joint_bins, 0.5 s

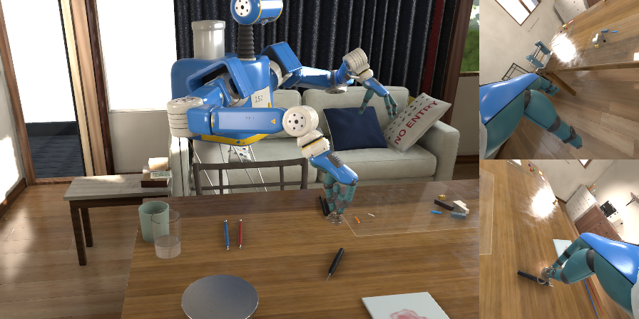R joints 29 88 -22 87 78 -61 19, 590 -536 147, 0 0 -100, 98 -19 0, 0, tips 15 35 125, 16 53 126, 7 45 64. L joints 43 64 -21 130 58 -98 56, 507 216 182, 0 0 -100, -100 0 0, 96, tips 15 12 123, 21 -106 124, 4 -106 125. Torso joints 475. Base. Camera 815 -1412 611, -45 81 -37, 87 49 0

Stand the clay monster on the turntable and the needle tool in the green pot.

99 153 133 109 144 147 137 0 128 128 128 128 128 128 128 128 128 128 128 128 128 127 128 128 255 128 128 128 128 128 128 128 128 128 129 128 128 128
